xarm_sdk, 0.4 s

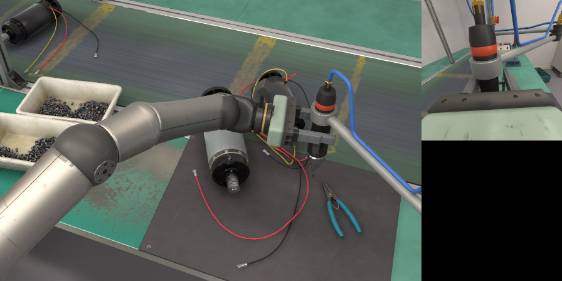R 742 -450 238, 20 -98 -7, -98 -20 0, 52. Base. Camera -70 -536 975, 66 28 -70, 38 -93 -2
arm.set_servo_cartesian([741.7, -449.6, 238.1, -176.3, -86.1, -82.1])
arm.set_gripper_position(399)
base.move(0.0, 0.0, 0.0)

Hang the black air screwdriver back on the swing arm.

arm.set_servo_cartesian([742.4, -450.6, 231.4, -176.9, -86.0, -81.4])
arm.set_gripper_position(391)
base.move(-0.1, 0.0, 0.0)
